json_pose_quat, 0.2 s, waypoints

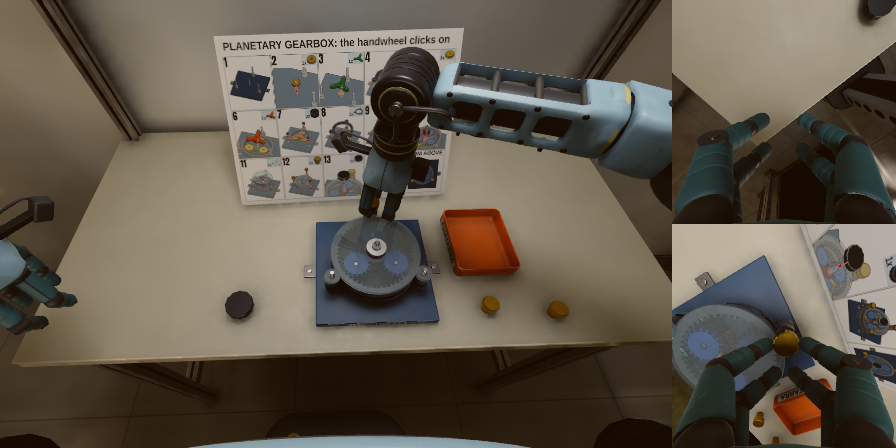R 460 -87 95, 0 0 -100, 91 -42 0, 26, tips 18 -18 131, 19 24 131, -19 12 131, -19 -10 131. L 289 371 134, 0 0 -100, -65 -76 0, 28, tips 19 22 131, 19 -23 131, -19 -22 131, -19 21 131. Base. Head -1 56. Camera 124 0 535, 56 -1 -83, -2 -100 0
{"right": {"position": [0.460, -0.087, 0.095], "rotation": [0.001, 0.843, 0.538, 0.001], "gripper": 0.026, "thumb": [0.018, -0.018, 0.131], "index": [0.019, 0.024, 0.131], "middle": [-0.019, 0.012, 0.131], "ring": [-0.019, -0.010, 0.131]}, "left": {"position": [0.289, 0.371, 0.134], "rotation": [0.002, 0.937, -0.349, 0.000], "gripper": 0.028, "thumb": [0.019, 0.022, 0.131], "index": [0.019, -0.023, 0.131], "middle": [-0.019, -0.022, 0.131], "ring": [-0.019, 0.021, 0.131]}, "base": [0.000, 0.000, 0.000], "head": [-0.022, 0.970]}

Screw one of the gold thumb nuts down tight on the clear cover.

{"right": {"position": [0.452, -0.077, 0.095], "rotation": [-0.002, 0.974, 0.226, 0.003], "gripper": 0.000, "thumb": [0.018, 0.000, 0.124], "index": [0.019, -0.004, 0.120], "middle": [-0.019, -0.011, 0.118], "ring": [-0.019, 0.015, 0.117]}, "left": {"position": [0.289, 0.370, 0.135], "rotation": [0.001, 0.937, -0.349, 0.000], "gripper": 0.029, "ring": [-0.019, 0.022, 0.131]}, "base": [-0.001, 0.001, -0.001]}
